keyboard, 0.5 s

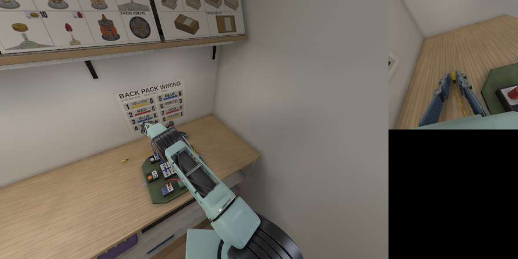R -72 658 671, 70 59 40, 50 0 -87, 21. Head 2 42. Camera 683, 0 67 74, 100 0 0

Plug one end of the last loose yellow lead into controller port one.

> d1 f2 x21
